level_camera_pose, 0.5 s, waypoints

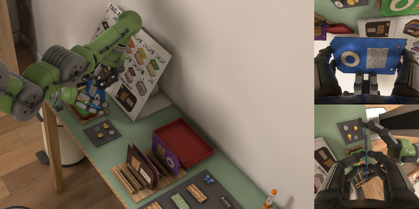R -122 1047 1171, -37 91 -16, -83 -41 -37, 3, tips 19 -10 145, 18 9 145, -18 9 146, -18 -10 146. L -129 1093 1168, 85 37 37, -40 1 92, 126, tips 18 82 141, 18 -83 141, -18 -83 141, -18 83 140. Base. Camera 1239, 5 70 72, 100 -8 0
R469762543463591484417459463003t500500500i500500500m500500500r500500500 L468773542585537537460501592126t500500500i500500500m500500500r500500500 B500500500

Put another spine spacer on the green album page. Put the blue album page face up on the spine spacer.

R474757542464592484417460462004t500499501i500501501m500501501r500499501 Lt500497501i500505502m500506502r500493503
